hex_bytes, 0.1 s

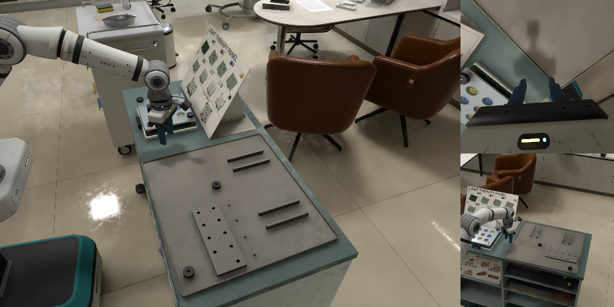R -203 691 862, 0 100 1, -28 1 -96, 46. Base. Camera 781, 1 66 75, 100 -1 0

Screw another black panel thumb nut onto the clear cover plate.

8AD8F480C7F97FA675960800800800
